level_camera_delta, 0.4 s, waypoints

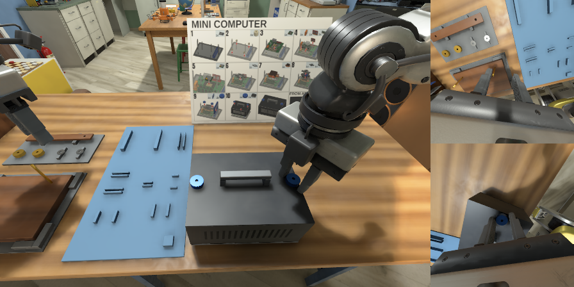R 140 269 187, 0 100 0, 60 0 -80, 30. L -334 223 257, 0 100 -1, 87 0 -49, 44. Base. Head -6 45. Camera 371, 0 70 71, 100 0 0

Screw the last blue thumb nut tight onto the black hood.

R500501500500444500500 L501500500500500500500 B500500500 E499500
